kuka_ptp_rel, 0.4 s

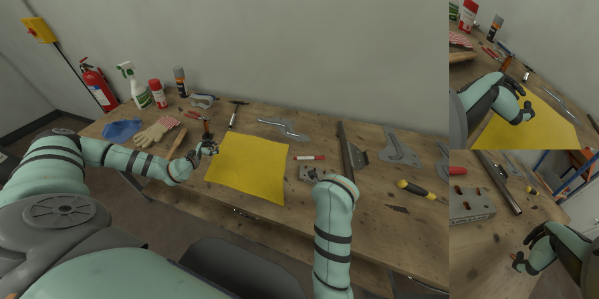R joints 12 -3 -14 122 29 -160 135, 386 -219 196, 7 5 -100, 36 -93 -2, 9, tips 15 23 90, 15 55 91, 5 36 62. L joints 44 74 -83 124 -22 -63 -139, 466 218 254, 62 -76 -20, -75 -65 11, 6, tips 14 -26 91, 15 -52 92, 6 -37 62. Torso joints 327. Base. Head 22 46. Camera 92 32 707, 61 26 -75, 37 -93 -2

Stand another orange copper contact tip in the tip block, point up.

R: PTP_REL {A1 -0.70, A2 -2.07, A3 0.54, A4 -1.36, A5 -1.69, A6 -2.92, A7 0.19}
R: GRIP(9.2)
L: PTP_REL {A1 0.03, A2 0.09, A3 0.02, A4 0.09, A5 0.05, A6 0.00, A7 -0.02}
L: GRIP(5.3)
